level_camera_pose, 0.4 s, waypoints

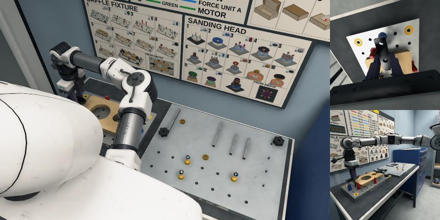R -364 784 781, 0 100 0, 39 0 92, 24. Base. Camera 887, 0 74 67, 100 0 0
R409696445500600500539500592024 B500500500

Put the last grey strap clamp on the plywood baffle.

R409699445500600500539500592011
